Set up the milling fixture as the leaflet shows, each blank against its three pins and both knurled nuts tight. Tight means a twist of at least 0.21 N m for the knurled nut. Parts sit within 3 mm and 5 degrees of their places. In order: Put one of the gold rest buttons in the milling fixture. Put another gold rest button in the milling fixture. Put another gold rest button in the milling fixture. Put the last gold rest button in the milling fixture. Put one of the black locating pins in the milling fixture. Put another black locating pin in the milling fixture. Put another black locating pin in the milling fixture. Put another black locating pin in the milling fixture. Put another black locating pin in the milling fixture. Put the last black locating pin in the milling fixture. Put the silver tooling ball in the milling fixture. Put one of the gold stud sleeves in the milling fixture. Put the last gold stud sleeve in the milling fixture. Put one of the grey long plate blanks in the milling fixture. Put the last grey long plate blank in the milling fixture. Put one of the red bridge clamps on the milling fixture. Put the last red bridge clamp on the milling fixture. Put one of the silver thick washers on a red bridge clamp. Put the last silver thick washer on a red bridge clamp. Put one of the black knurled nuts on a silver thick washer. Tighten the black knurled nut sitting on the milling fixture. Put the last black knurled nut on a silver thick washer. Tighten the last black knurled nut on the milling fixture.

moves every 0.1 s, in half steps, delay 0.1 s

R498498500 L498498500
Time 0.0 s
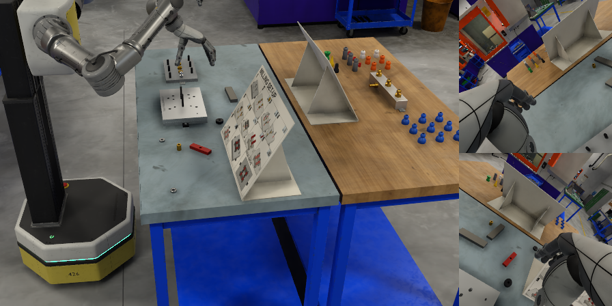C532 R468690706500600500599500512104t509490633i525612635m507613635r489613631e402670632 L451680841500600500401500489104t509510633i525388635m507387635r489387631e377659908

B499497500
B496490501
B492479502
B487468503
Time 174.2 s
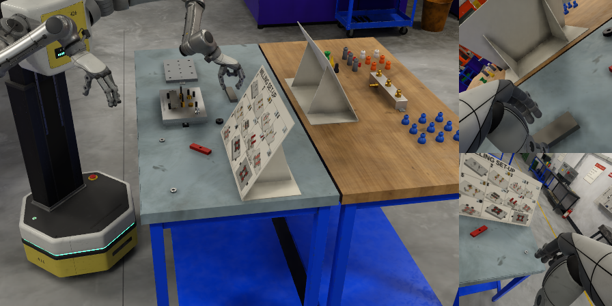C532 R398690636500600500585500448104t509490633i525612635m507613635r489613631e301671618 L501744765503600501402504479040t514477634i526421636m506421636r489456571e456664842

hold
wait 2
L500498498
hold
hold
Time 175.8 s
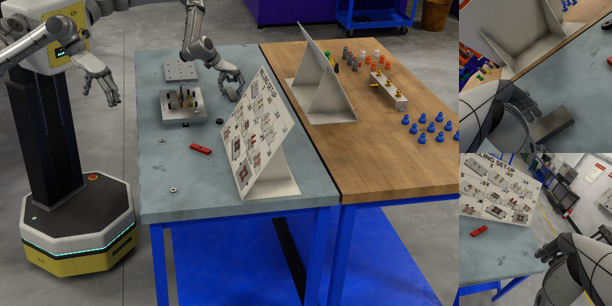C532 R398690636500600500585500448104t509490633i525612635m507613635r489613631e302672618 L501751765504600500402504479046t514480634i526418636m506418636r489456571e456667841

hold
L499500502
hold
hold
hold
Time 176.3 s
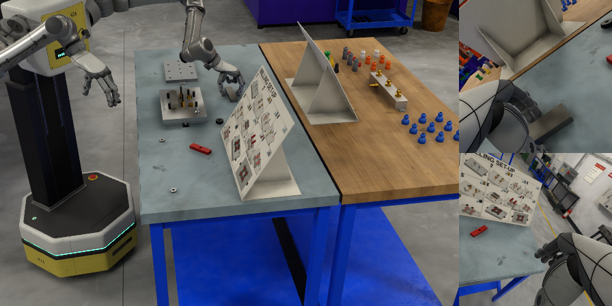C532 R398690636500600500585500448104t509490633i525612635m507613635r489613631e302672619 L501751765504600500402504479046t514480634i526418636m506418636r489456571e456668841

hold
L499500502
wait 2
Lt500497500i500503500m500504500
Lt501495500i500505500m500506500
L501502504i500506500
Lt501496500i500506500m500506500
Lt501496500i500506500m500506500
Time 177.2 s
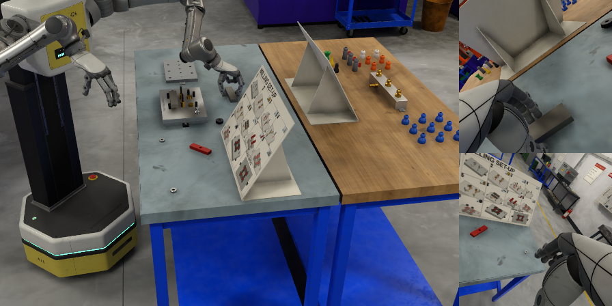C532 R398690636500600500585500448104t509490633i525612635m507613635r489613631e302672618 L501751765504600500402504479037t514477634i526424636m506424636r489456571e456668841

Lt501496500i500506500m500506500
Lt501495500i500506500m500503500
Lt501495500i500501500m500500499
Lt501494500
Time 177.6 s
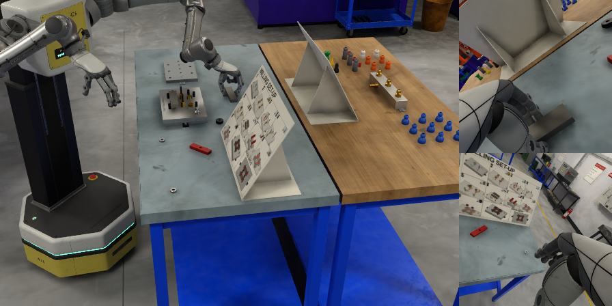C532 R398690636500600500585500448104t509490633i525612635m507613635r489613631e302672618 L501751765504600500402504479029t514475634i526430636m506429636r489456571e456667841

Lt501494500
Lt501494500
Lt501488497i499507498m500505498r500500499
L500502502t502475492i498514496m500511496r500500497
Lt504464485i497520493m500517493
L499494502t504464485r500500497
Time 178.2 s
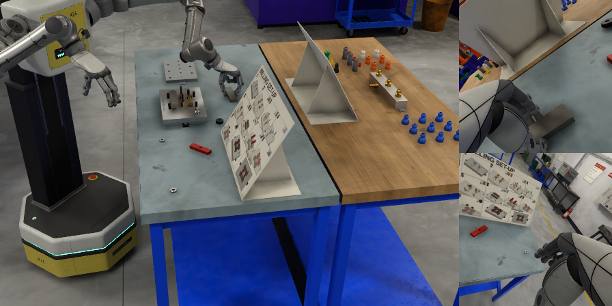C532 R398690636500600500585500448104t509490633i525612635m507613635r489613631e302672618 L501751765503600500402503479024t515471634i525431635m507430634r489456569e456668841

L498480500t504464485i498519493r500500497
L493462496t504465486m498516493r500500497
L478446487t504465486m498517493r500500497
L456438474500502500500t504465486r500499497
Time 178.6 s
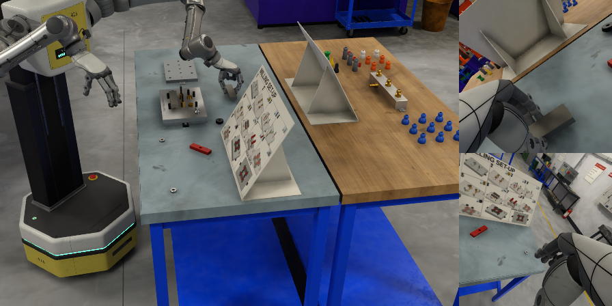C532 R398690636500600500585500448104t509490633i525612635m507613635r489613631e302672619 L499746764504600500402504479024t515470634i526431635m507430635r489456565e456665842

L429436456502504500500t504465485r500499497e507470469
L411442439t504465485r500499497e511472454
L401450432500504502500t504465486e512480441
L397460431500506502500t504465486r500499498e512486433
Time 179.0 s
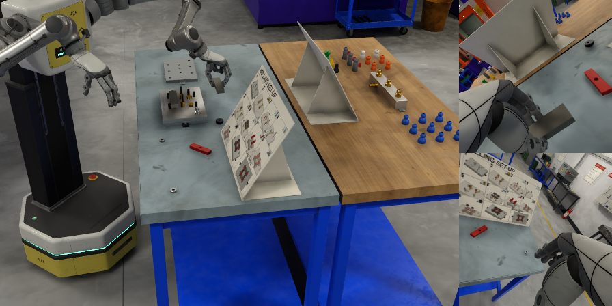C532 R398690636500600500585500448104t509490633i525612635m507613635r489613631e301671619 L483734753504600500402504481024t515470634i527431635m506430635r489455562e457660835

L397462433t504465486e512488423
L405468439500504502500t504465486r500498499e509494420
L422476449t504465486e505494427
L441486463t504465486
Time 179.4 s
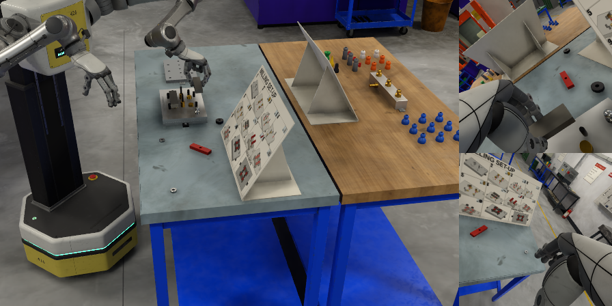C532 R398690636500600500585500448104t509490633i525612635m507613635r489613631e301671618 L464729741504600500401504484024t515470634i527431635m506430635r489453560e459658820

L462498478t504465486
L479506491t504465486
L491504498t504465486
Lt504465486
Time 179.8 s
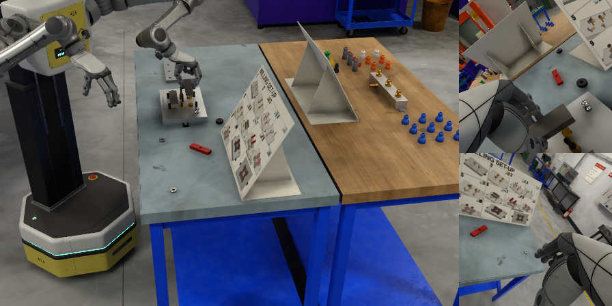C532 R398690636500600500585500448104t509490633i525612635m507613635r489613631e301671618 L459730737504600501401504484024t515470634i527431635m506430635r489453560e460659815

Lt504465486
Lt504465486
L499500502t504465486
L500508502t504465486
L500520502t504465486
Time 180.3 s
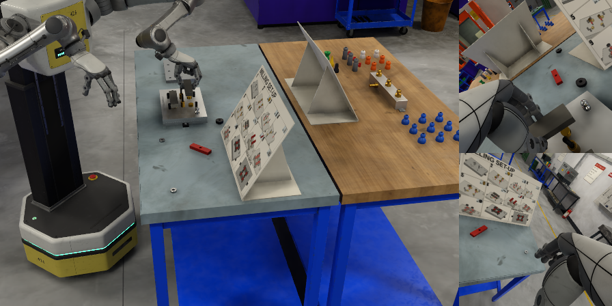C532 R398690636500600500585500448104t509490633i525612635m507613635r489613631e301671619 L459730737503600500401503484024t515470634i527431635m506430635r489453560e460659815

L500534502t504465486
L499540502t504465486
L499536504t504465486
L499524504t504465486
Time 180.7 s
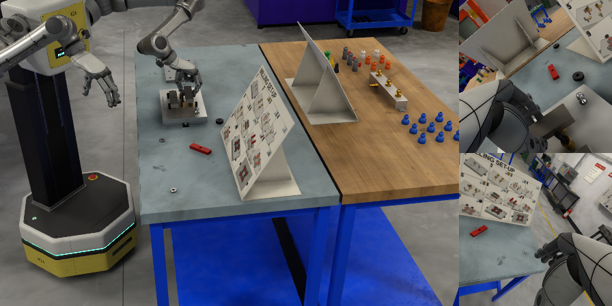C532 R398690636500600500585500448104t509490633i525612635m507613635r489613631e301671619 L459739737503600501401503484024t515470634i527431635m506430635r489453560e460665814

L499514502t503465486
L499506502t503465486
L499502506t503465486
L502498510t503465486
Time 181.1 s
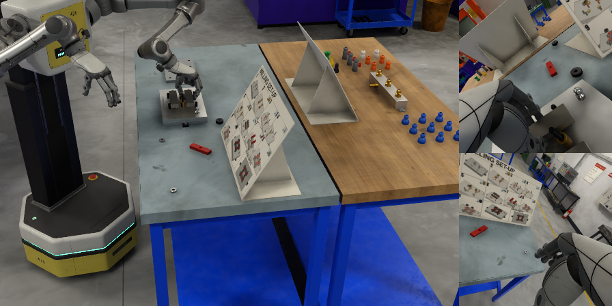C532 R398690636500600500585500448104t509490633i525612635m507613635r489613631e301671619 L459741737503600501401503484024t515470634i527431635m506430635r489453560e460667814

L505496511t503465486i496520493e499490506
L504496509t503465486e499492502
Lt503465486
Lt503465486
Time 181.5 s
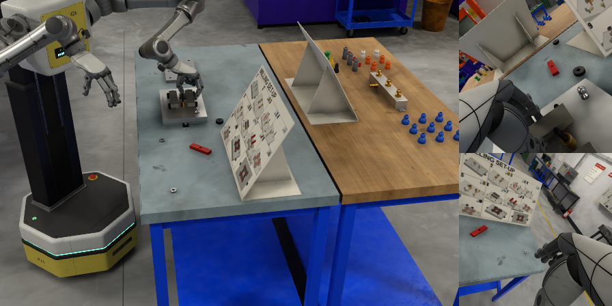C532 R398690636500600500585500448104t509490633i525612635m507613635r489613631e301671618 L460741739503600500401503484024t515470634i525431635m506430635r489453560e460666815

Lt503465486
Lt503465486
Lt503465486
Lt503465486
L499494502t503465486
Lt503465486
Lt503465486
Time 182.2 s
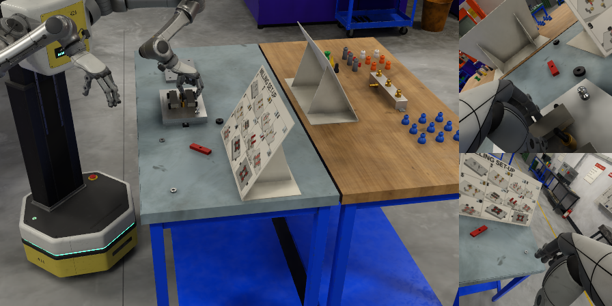C532 R398690636500600500585500448104t509490633i525612635m507613635r489613631e301671618 L460741739503600500401503484024t515470634i525431636m506430635r489453560e460666815

Lt503465486
Lt503465486
L499498502t502470489i498517494m500514494
Lt501487497i499507498m500506498
Lt500501500i499500500m499500500
Li500499500m500499500
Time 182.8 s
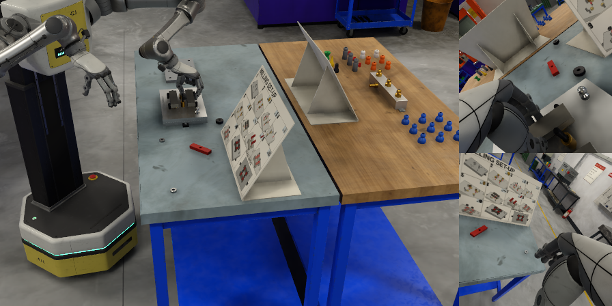C532 R398690636500600500585500448104t509490633i525612635m507613635r489613631e301671618 L460742739503600500401503484025t515471634i526430636m506430635r489453560e460666815

Li500499500m500499500
Lt500500499i500499500m500499500
Lt500501500i500498500m500498500
Lt499505500i500494500m500494500r500501502
Lt499506500i500493500m500493500r500503506
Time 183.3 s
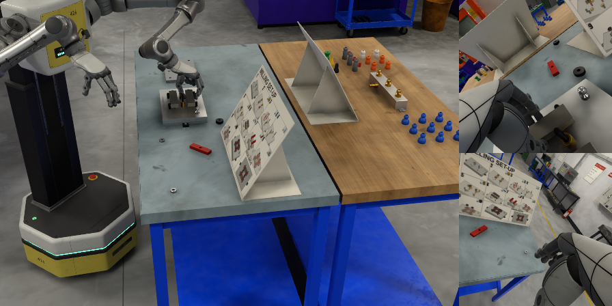C532 R398690636500600500585500448104t509490633i525612635m507613635r489613631e301671618 L460741739503600500401503484030t515474634i525427636m506427635r489453560e460666815

Lt499504500m500495500r500503507
Lt500501500r500502507
Lt500499500m501500500r500501505
hold
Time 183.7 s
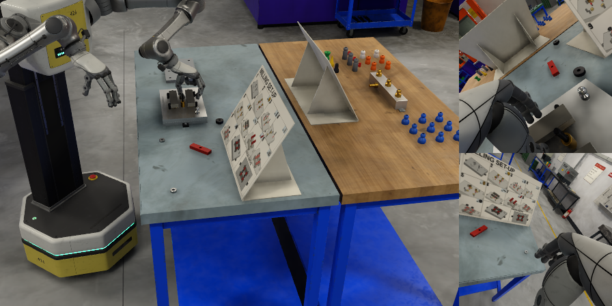C532 R398690636500600500585500448104t509490633i525612635m507613635r489613631e301671619 L460741739503600500401503484041t514478634i525421636m506421635r489456568e460666815

Lr500500502
L499496502
L499482502
L500464502
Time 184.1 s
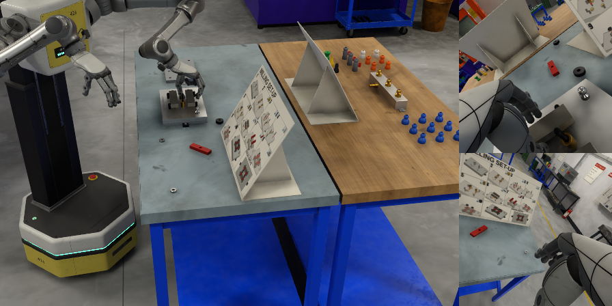C532 R398690636500600500585500448104t509490633i525612635m507613635r489613631e301671619 L460740739503600500401503484040t514478634i525421636m507421635r489457571e460665815

L523452494500510500500
L550450484500524500500
L569464479500546500500e494468543
L578480475500568500500e493480557
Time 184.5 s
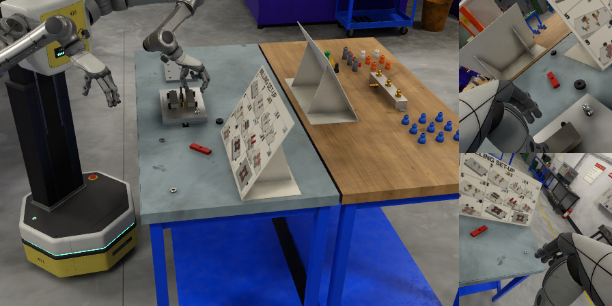C532 R398690636500600500585500448104t509490633i525612635m507613635r489613631e301671618 L469731735503600500400503502040t514478634i525421636m507421635r489457571e459659821

L577492477500578498500e493490564
L571494479498582499500
L564500482496582501500
L564502482496580501500
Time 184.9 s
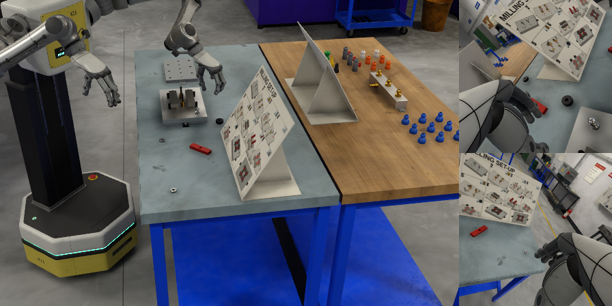C532 R398690636500600500585500448104t509490633i525612635m507613635r489613631e301671619 L484731730502600500417502556040t514478634i525421636m507421635r489457571e458657832

L564504482496580501500e497484505
L561506479496582501500e499458469
L557506480496570499500e501456446
L553504483495556497500e505486445
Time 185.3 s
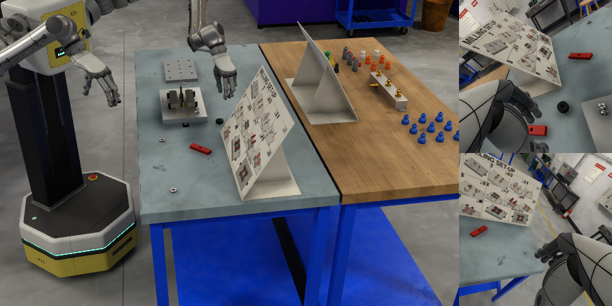C532 R398690636500600500585500448104t509490633i525612635m507613635r489613631e301671619 L497732726501600498460502591040t514478634i525421636m507421635r489457571e457650827

L548504484497546497500e511538460
L548514484500546498500e516582457
L556530484502550500500
L550544484500542500500
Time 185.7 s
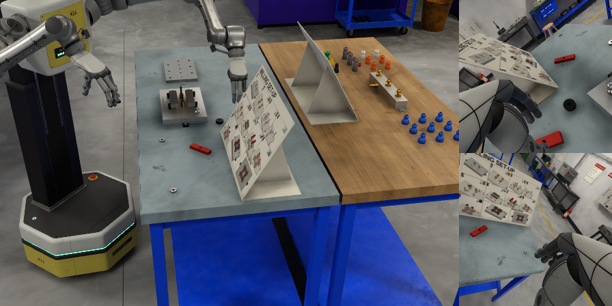C532 R398690636500600500585500448104t509490633i525612635m507613635r489613631e301671618 L508736722501600497493503600040t514478634i525421636m507421635r489457571e460662818

L526548489498524500500
L508536498
L499516502
hold
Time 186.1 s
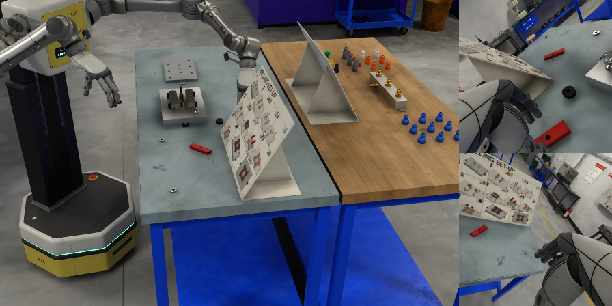C532 R398690636500600500585500448104t509490633i525612635m507613635r489613631e301671619 L512744720500600496504504600040t514478634i525421636m507421635r489457571e460672811

hold
hold
hold
L499508502500498500500t500499500i500503500m500501500
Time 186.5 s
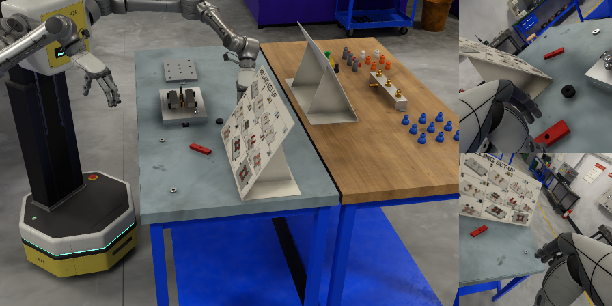C532 R398690636500600500585500448104t509490633i525612635m507613635r489613631e301671619 L512744720500600497504503600040t514478634i525421636m507421635r489457571e460672811

L499520504t500497500
L499528504500498500500t501491499i500506499m500504499r500500498
L499528502t500499500i500501500m499500500r500500501
L496522501i500499500m500501500r500500501
